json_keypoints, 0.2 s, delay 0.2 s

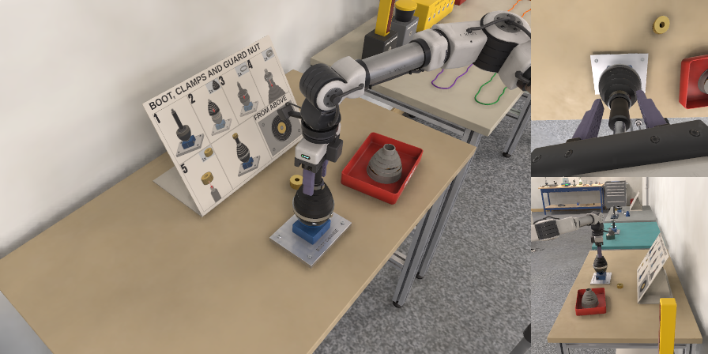R 774 -77 1015, 0 0 -100, -30 -96 0, 53. Base. Camera 722 601 1674, 16 -70 -69, -98 -21 -2
{"arm": {"points": [773.3, -77.2, 1134.6, 784.3, -42.3, 1014.7, 762.8, -111.6, 1014.5]}, "base": [0.0, 0.0, 0.000]}

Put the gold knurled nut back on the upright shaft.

{"arm": {"points": [773.3, -77.3, 1154.6, 784.6, -41.2, 1034.7, 762.4, -112.7, 1034.5]}, "base": [-0.1, -0.1, 0.000]}
